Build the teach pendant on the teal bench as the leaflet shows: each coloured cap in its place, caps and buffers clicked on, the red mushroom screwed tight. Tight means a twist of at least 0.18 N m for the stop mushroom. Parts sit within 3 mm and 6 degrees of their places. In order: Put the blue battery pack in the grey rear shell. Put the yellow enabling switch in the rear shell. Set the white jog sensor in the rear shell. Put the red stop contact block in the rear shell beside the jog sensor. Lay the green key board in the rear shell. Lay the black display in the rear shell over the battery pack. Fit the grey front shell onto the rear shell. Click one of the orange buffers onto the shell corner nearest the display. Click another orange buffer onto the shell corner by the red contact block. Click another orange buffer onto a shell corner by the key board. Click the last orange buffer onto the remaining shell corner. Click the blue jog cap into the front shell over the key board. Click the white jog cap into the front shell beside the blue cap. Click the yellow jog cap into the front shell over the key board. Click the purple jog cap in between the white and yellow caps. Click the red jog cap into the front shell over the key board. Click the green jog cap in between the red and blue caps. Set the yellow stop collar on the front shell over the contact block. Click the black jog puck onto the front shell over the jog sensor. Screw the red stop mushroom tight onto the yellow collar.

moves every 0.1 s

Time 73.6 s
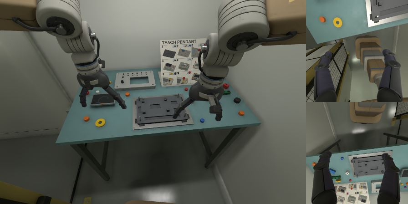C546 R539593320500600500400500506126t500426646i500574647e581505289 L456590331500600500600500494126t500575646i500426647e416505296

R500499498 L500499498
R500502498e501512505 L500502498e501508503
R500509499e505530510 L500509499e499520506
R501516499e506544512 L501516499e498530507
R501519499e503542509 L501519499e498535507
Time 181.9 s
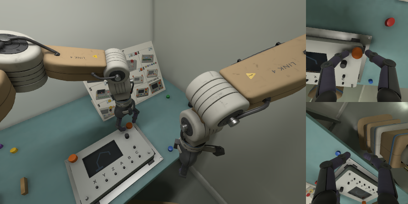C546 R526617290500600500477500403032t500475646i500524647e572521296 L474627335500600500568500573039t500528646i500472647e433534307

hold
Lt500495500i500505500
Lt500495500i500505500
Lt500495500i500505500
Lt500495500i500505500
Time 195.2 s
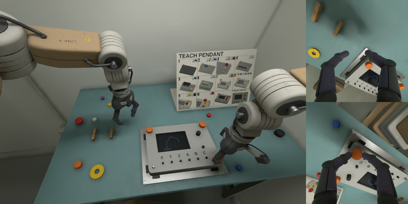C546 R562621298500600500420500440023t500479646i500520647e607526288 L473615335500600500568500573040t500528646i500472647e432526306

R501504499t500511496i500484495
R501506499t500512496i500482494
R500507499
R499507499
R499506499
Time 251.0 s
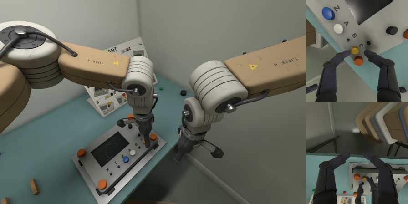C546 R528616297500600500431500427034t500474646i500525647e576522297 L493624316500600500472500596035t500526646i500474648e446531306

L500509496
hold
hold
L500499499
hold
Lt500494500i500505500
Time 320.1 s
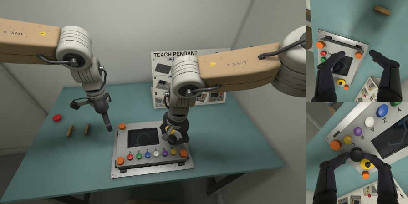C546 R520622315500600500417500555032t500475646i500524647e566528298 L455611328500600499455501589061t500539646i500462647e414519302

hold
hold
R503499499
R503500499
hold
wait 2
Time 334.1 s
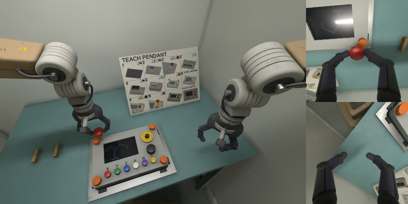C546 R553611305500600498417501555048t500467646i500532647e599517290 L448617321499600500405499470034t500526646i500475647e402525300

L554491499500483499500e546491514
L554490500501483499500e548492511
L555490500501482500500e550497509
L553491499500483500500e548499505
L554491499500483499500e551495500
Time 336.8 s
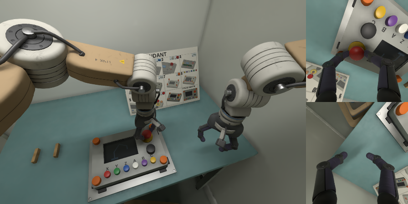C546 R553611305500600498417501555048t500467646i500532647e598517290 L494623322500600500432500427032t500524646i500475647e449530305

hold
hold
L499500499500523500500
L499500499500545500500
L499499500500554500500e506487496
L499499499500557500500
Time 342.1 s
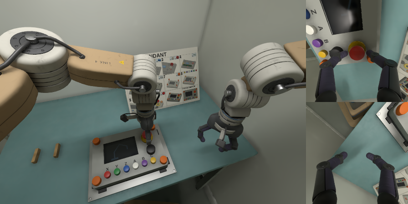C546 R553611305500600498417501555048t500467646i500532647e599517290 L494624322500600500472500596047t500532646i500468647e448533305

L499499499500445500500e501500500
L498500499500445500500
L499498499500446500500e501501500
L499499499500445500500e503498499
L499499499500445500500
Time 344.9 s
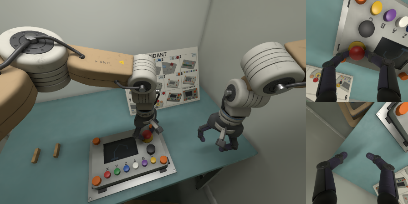C546 R553611305500600498417501555048t500467646i500532647e599517290 L494624322500600500418500443032t500525645i500476646e448531305

L499499498500554500500
L499499499500554500500
L499499499500554500500
L499499499500555500500e508487495
L499499499500554500500
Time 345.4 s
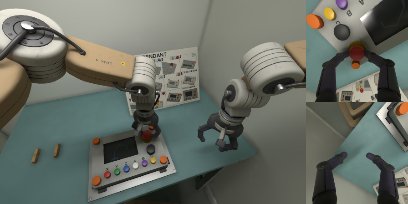C546 R553611305500600498417501555048t500467646i500532647e599517290 L494624322500600500407500537032t500525645i500476646e451525303

L498498498500554500500e503496498
L498499498500554500500e498502501
L498499499500555500500
L498499499500555500500e501501500
L498499499500554500500e500504501
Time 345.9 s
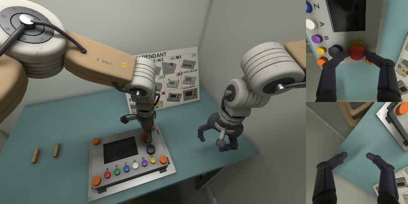C546 R553611305500600498417501555048t500467646i500532647e598517290 L494624322500600500480500598032t500525645i500476646e452523303

L498499499500554500500
L498499499500553500500e500500500
L498499499500554500500e499503501
L498499499500554500500
L498499499500554500500e500501500
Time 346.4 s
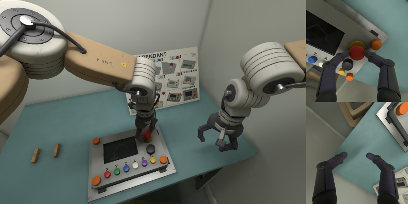C546 R553611305500600498417501555048t500467646i500532647e598517290 L494624322500600500571500570032t500525645i500476646e452523302

L498499499500554500500e499503501
L498499499500554500500e499503501
L498499499500555500500
L498499499500553500500e501501500
L499499499500554500500e499503501
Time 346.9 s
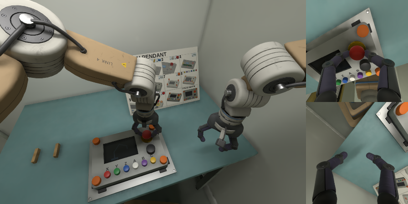C546 R553611305500600498417501555048t500467646i500532647e598517290 L494624322500600500598500479032t500525645i500476646e452523302

L499499499500554500500e499503501
L499499499500554500500e500501500
L499499499500555500500
L499499499500550500500
L499499499500532500500
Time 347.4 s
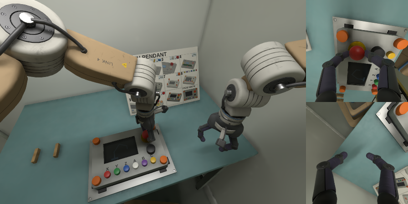C546 R553611305500600498417501555048t500467646i500532647e599517290 L494624322499600500538500407032t500525645i500476646e453522302

hold
L499499499500502499500
hold
hold
L499498499t500484494i500524491
L499497499t500494499i500509498
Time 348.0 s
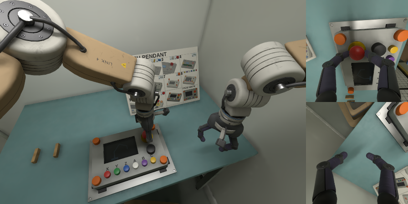C546 R553611305500600498417501555048t500467646i500532647e599517290 L494624322500600500528500404032t500525645i500476646e453521302

Lt500501500i500499500
L499498499500496500500t500503500i500497500
L499498499500478500500t500505500i500495500
L499499498500458500500t500505500i500494500
L499499498500448500500i500496500
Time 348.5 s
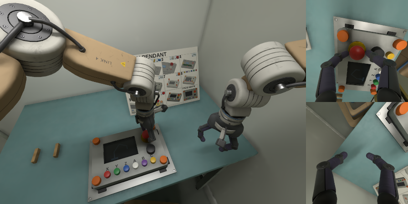C546 R553611305500600498417501555048t500467646i500532647e599517290 L494624322500600500556500417043t500530646i500471647e452523302

L499499499500445500500
L499499499500446500500
L499499498500446500500
L499499498500447501500
L499499499500447501500
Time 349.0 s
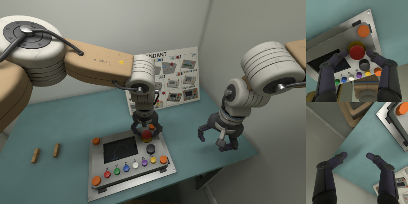C546 R553611305500600498417501555048t500467646i500532647e599517289 L494624322500600500600500502047t500532646i500469647e449529305

L500499499501446500500
L499499499501445500500e498508502
L499499498500445500500e501503500
L499499498500445500500e501500500
L499499499500446500500
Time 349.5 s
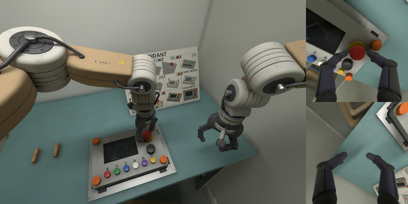C546 R553611304500600498417501555048t500467646i500532647e599517289 L494624322500600500553500585047t500532646i500469647e448532305

L499498499500446500500e501501500
L499499499500445500500e503498499
L499499499500446500500
L499499499500445500500e501500500
L498499499500445500500
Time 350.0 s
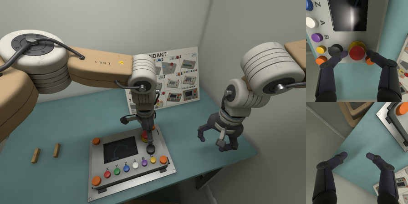C546 R553611305500600498417501555048t500467646i500532647e599517290 L494624322500600500458500591047t500532646i500469647e448533305

L499498499500446500500e501499500
L499499498500446500500e501498500
L499499498500446500500e501500500
L499499499500447500500e501501500
L499499499500445500500e501500500
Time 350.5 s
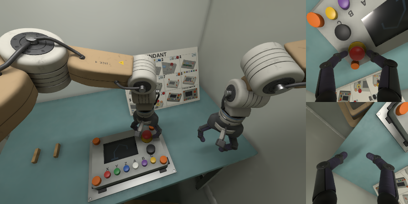C546 R553611305500600498417501555048t500467646i500532647e599517290 L494625322500600500401500514047t500532646i500469647e448533305

L499499499500446500500e501501500
L499498499500445500500e501501500
L499498499500445500500e501503500
L499499499500446500500e501502500
L499499499500449500500e501501500
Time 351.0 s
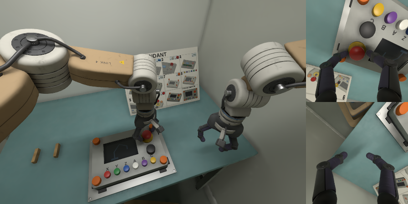C546 R553611305500600498417501555048t500467646i500532647e599517290 L494624322500600500434499425047t500532646i500469647e448533305

L499499499501467500500
L499499498501488500500
hold
hold
Lt500495500i500505500
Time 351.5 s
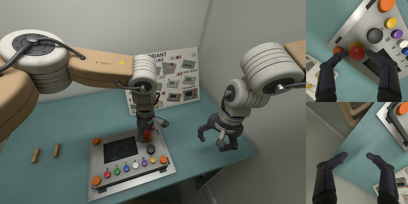C546 R553611305500600498417501555048t500467646i500532647e599517290 L494625322500600500458500409046t500532646i500469647e448534305

hold
Lt500495500i500505500
Lt500495500i500505500
Lt500495500i500505500
Lt500496499i500507498
Lt500488496i500519494
Lt500480492i500530487
L499499499500503500500t500479492i500531487
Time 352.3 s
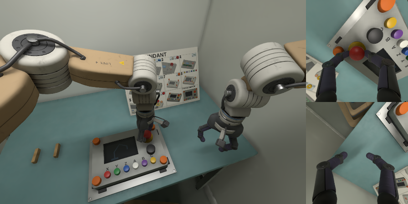C546 R553611305500600498417501555048t500467646i500532647e599517290 L494625322500600500458500409033t500525646i500475646e448534305

L499498499500522500500t500478491i500532486
L499498499500543500500t500478492
L499498499500552500500
L499498499500553500500e505488497
L499499499500554500500
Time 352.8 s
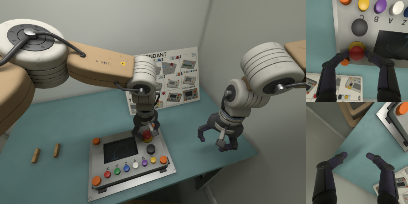C546 R553611305500600498417501555048t500467646i500532647e599517290 L494625322500600500405500467032t500524646i500475646e449530304

L499498499500555500500
L499498498499554500500e505488496
L499499499500555500500
L499498499500554500500e503495498
L499498498500555500500e501501500
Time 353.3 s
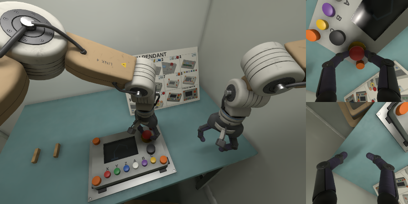C546 R553611305500600498417501555048t500467646i500532647e598517290 L494625322500600500421500562032t500524646i500475646e452524303

L499499498500554500500
L499499499500555500500e503500499
L499498499500555500500e501501500
L498498498500555500500e501501500
L498499498500554500500e500501500
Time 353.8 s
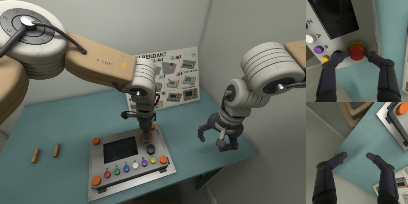C546 R553611305500600498417501555048t500467646i500532647e599517289 L494625322500600500509500600032t500524646i500475646e452524302

L498499498500555500500e499503501
L499498499500556500500e499503501
L499498499500554500500
L498499499500554500500e501501500
L498499499500554500500e499503501
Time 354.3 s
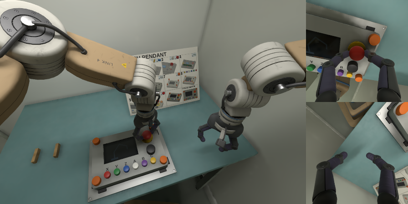C546 R553611305500600498417501555048t500467646i500532647e598517290 L494625322500600500589500546032t500524646i500475646e452524303

L498498499500555500500e498502501
L498498499500555500500e500501500
L498499499500554500500e500500500
L498498499500553500500e501500500
L498498499500555500500e501500500
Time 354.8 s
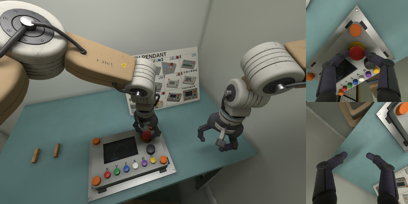C546 R553611305500600498417501555048t500467646i500532647e598517290 L494625322500600500587500451032t500525646i500476646e451524303

L498499499500555500500e501501500
L498499499500555500500
L498498500500552500500
L498498500500532500500
hold
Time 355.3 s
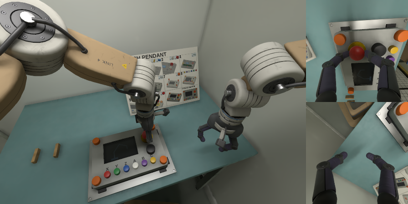C546 R553611305500600498417501555048t500467646i500532647e598517290 L494625322500600500526500404032t500525646i500475646e453521302

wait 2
Lt500489497i500517495
Lt500499500i500501500
L499497499t500502500i500498500
L499498498500497500500t500504500i500496500
L499498498500478500500t500505500i500495500
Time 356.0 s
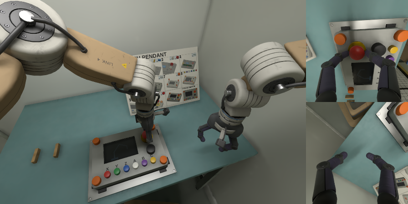C546 R553611305500600498417501555048t500467646i500532647e598517290 L494624322500600500531500405039t500528646i500472647e453521302

L499499498500457500500t500505500
L499499499500446500500t500503500
L499499499501445500500t500501500
L499499499501445500500
L499499498500444500500
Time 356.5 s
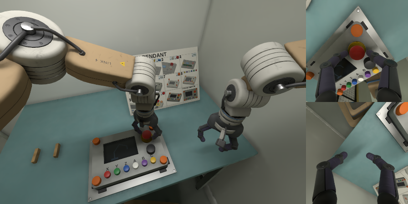C546 R553611305500600498417501555048t500467646i500532647e599517290 L494625322500600500596500472046t500532646i500469647e450527304

L499499498500444500500
L499499499500444500500
L500499499500444500500
L499499498500444500500e499508501
L499499498500445501500e502501500
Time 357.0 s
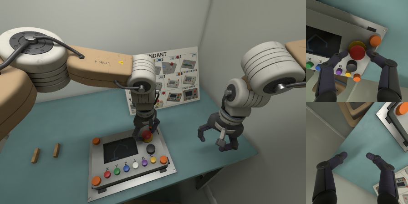C546 R553610305500600498417501555048t500467646i500532647e599517289 L494624322500600500574500567046t500532646i500469647e448533305

L499499499500446500500
L500499499500444500500e502501500
L499499499500444500500e502499499
L499498499501444501500e502499500
L499499499500444500500e501501500
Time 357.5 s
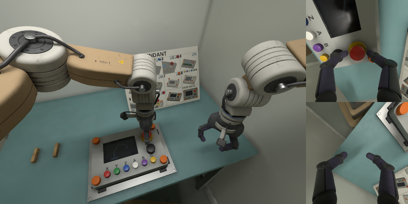C546 R553610305500600498417501555048t500467646i500532647e599517289 L494624322500600500481500598046t500532646i500469647e448533305

L500498499500445500500
L499500498500446500500e501501500
L498499499500444500500e500499500
L498498499500445500500e502500499
L499499499500444500500e503501499
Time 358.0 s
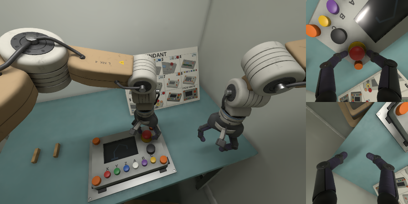C546 R553611305500600498417501555048t500467646i500532647e599517289 L494625322500600500407500536046t500532646i500469647e448533305

L499499499500449500500
L499499499500468500500e501502500
L499499499500487500500
hold
hold
Lt500495500i500505500
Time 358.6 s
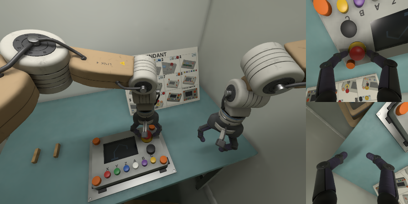C546 R553611305500600498417501555048t500467646i500532647e599517290 L494625322500600500400500497046t500532646i500469647e448534305

hold
Lt500495500i500505500
Lt500495500i500505500
Lt500499500i500505500
Lt500495498i500507498
Lt500487496i500519494
Lt500479492i500529487
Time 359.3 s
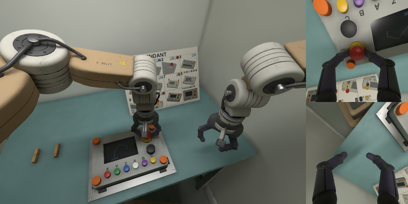C546 R553611305500600498417501555048t500467646i500532647e599517290 L494625322500600500400500497033t500526646i500476646e448534305

L498498498500503500500t500478492i500531487
L499498498500522500500t500477492i500531487
L499498499500542500500t500478492
L499498499500553499500
L499498498500553499500i500532486
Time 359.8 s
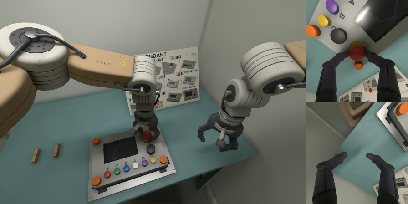C546 R553611305500600498417501555048t500467646i500532647e599517290 L494625322500600500416500554032t500525646i500476646e449531305

L499498499500554500500
L499498499500554500500e507488496
L499498499500554500500
L499498498500554500500
L499498498500554500500e502494498
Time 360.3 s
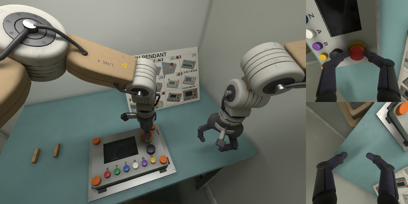C546 R553611305500600498417501555048t500467646i500532647e599517290 L494625322499600500498500600032t500525646i500476646e452525303

L498498499500555499500e500500500
L498498499500555499500
L499498499500554500500e502499499
L499498498500553500500e500504501
L499498499500550500500
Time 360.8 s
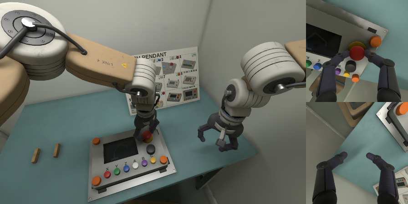C546 R553611305500600498417501555048t500467646i500532647e598517289 L494625322500600500582500557032t500525646i500476646e452524303

L498498499500532500500
hold
hold
hold
L499498498500521500500e499504501
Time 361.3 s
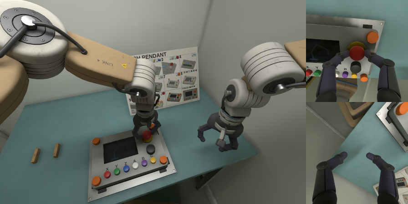C546 R553611304500600498417501555048t500467646i500532647e598517289 L494625322500600500593500537032t500525646i500476646e452523302

L499498498500538500500e498506502
L498498499500530500500
L498498499
hold
hold
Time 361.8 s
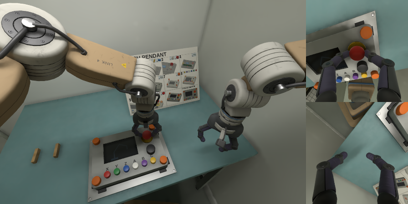C546 R553611304500600498417501555048t500467646i500532647e598517289 L494625322500600500600500505032t500525646i500476646e451525303

L498498499500521500500
L498498499500538500500e500500500
L499498498500530500500
hold
hold
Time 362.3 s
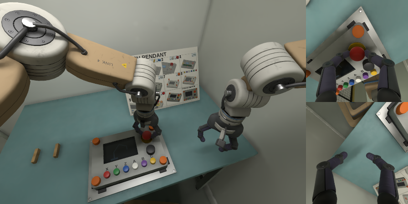C546 R553611304500600498417501555048t500467646i500532647e598517289 L494625322500600500595500469032t500525646i500476646e452524303

hold
L498498498t500489497i500516495
L498497498t500501500i500501500
Lt500502500i500498500
L498497497t500503500i500496500
L499491498t500506500i500492500
L499482498t500507500
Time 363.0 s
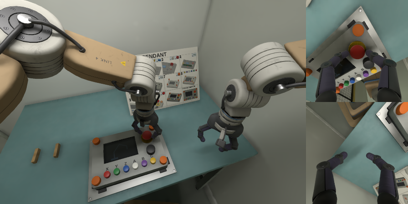C546 R553611305500600498417501555048t500467646i500532647e599517290 L494622322500600500595500468044t500532646i500471646e451523303

L499474493t500504500
L498470486t500501500
L498470479t500499500
L497473475
L498480479
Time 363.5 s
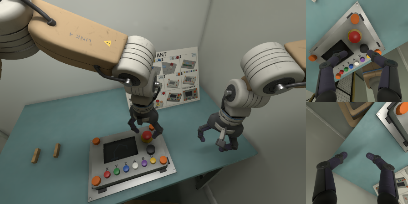C546 R553611305500600498417501555048t500467646i500532647e599517290 L494608313500600500595500468049t500534646i500468646e447513300

L498487485
L499493492
hold
hold
hold
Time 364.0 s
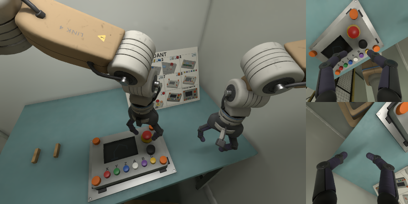C546 R553611305500600498417501555048t500467646i500532647e599517290 L494606311500600500595500468049t500534646i500468646e446510299

hold
hold
hold
hold
hold
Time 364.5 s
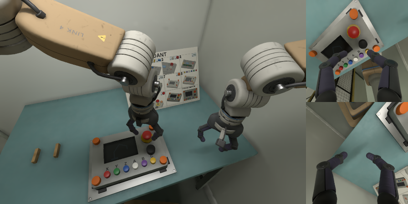C546 R553611305500600498417501555048t500467646i500532647e599517290 L494606311500600500595500468049t500534646i500468646e446510299

done
